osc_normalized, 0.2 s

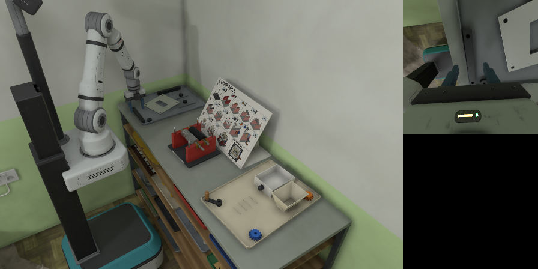R 371 243 60, 0 0 -100, 100 -7 0, 58. Base. Camera -183 -1237 1018, 45 66 -60, 83 -56 0

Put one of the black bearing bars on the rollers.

[0.001, 0.000, -0.029, 0.000, 0.000, 0.000, 0.37, 0.000, 0.000, 0.000]
